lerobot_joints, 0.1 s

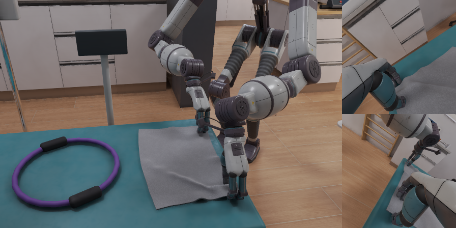R joints 61 28 -57 104 27 -56 15, 640 58 23, 4 4 -100, 72 70 6, 49, tips 21 17 153, 30 87 154, 6 86 154. L joints 71 20 -29 65 1 -76 64, 911 321 22, -3 -2 -100, -70 -71 3, 40, tips 21 -25 153, 30 -86 155, 6 -85 154. Torso joints 303. Camera 1599 565 688, -72 -50 -49, -58 82 1
{"right_j1.pos": 61.3, "right_j2.pos": 27.5, "right_j3.pos": -57.0, "right_j4.pos": 104.4, "right_j5.pos": 26.9, "right_j6.pos": -56.4, "right_j7.pos": 15.4, "right_grip.pos": 41, "right_thumb_x.pos": 21.0, "right_thumb_y.pos": 16.9, "right_thumb_z.pos": 153.5, "right_index_x.pos": 30.0, "right_index_y.pos": 86.9, "right_index_z.pos": 154.4, "right_middle_x.pos": 6.1, "right_middle_y.pos": 86.3, "right_middle_z.pos": 154.4, "left_j1.pos": 71.4, "left_j2.pos": 20.0, "left_j3.pos": -28.6, "left_j4.pos": 65.4, "left_j5.pos": 0.5, "left_j6.pos": -75.7, "left_j7.pos": 64.0, "left_grip.pos": 34, "left_thumb_x.pos": 21.3, "left_thumb_y.pos": -25.1, "left_thumb_z.pos": 153.1, "left_index_x.pos": 29.7, "left_index_y.pos": -85.9, "left_index_z.pos": 154.5, "left_middle_x.pos": 6.1, "left_middle_y.pos": -85.0, "left_middle_z.pos": 154.3, "t1.pos": 303.2}

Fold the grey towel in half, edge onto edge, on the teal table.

{"right_j1.pos": 61.1, "right_j2.pos": 27.3, "right_j3.pos": -57.0, "right_j4.pos": 103.8, "right_j5.pos": 26.6, "right_j6.pos": -55.5, "right_j7.pos": 15.3, "right_grip.pos": 32, "right_thumb_x.pos": 21.2, "right_thumb_y.pos": 23.5, "right_thumb_z.pos": 153.5, "right_index_x.pos": 30.0, "right_index_y.pos": 82.9, "right_index_z.pos": 154.4, "right_middle_x.pos": 6.1, "right_middle_y.pos": 81.3, "right_middle_z.pos": 154.4, "left_j1.pos": 71.4, "left_j2.pos": 19.9, "left_j3.pos": -28.7, "left_j4.pos": 65.5, "left_j5.pos": 0.7, "left_j6.pos": -76.2, "left_j7.pos": 63.9, "left_grip.pos": 27, "left_thumb_x.pos": 21.3, "left_thumb_y.pos": -29.1, "left_thumb_z.pos": 153.1, "left_index_x.pos": 29.7, "left_index_y.pos": -80.8, "left_index_z.pos": 154.5, "left_middle_x.pos": 6.1, "left_middle_y.pos": -80.0, "left_middle_z.pos": 154.3, "t1.pos": 303.1}
